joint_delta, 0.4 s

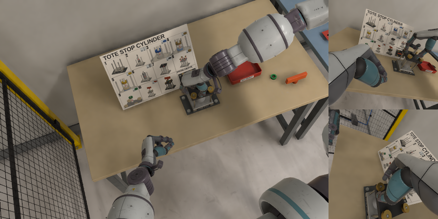R joints 126 25 -113 105 64 -41 52, 706 106 163, 0 0 -100, 72 69 0, 25, tips 21 27 153, 22 89 154, 9 55 93. L joints -8 98 1 120 1 6 137, 578 315 143, 3 -77 -64, -100 -3 0, 0, tips 21 -50 153, 26 -64 155, 9 -56 79. Torso joints 452. Base. Camera 121 445 1350, 44 -14 -89, -52 -85 -12

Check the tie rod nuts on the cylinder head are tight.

R495501499500494501502497t500503500i500497500m500500500 L498500502500500500500500t502489497i501512496m500500500 B500500500
